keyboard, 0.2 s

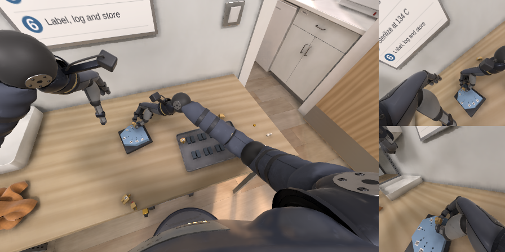R -221 500 369, -62 63 -46, -60 -1 80, 3, tips 15 34 124, 16 60 126, 7 44 66, -10 41 59, -21 40 53. L -243 311 298, 0 100 0, 26 0 -97, 96, tips 15 12 123, 21 -106 124, 4 -106 125, -13 -107 122, -28 -104 102. Base. Camera 552, 0 81 58, 100 0 0

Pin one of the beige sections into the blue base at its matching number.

R> f2 s1 x3
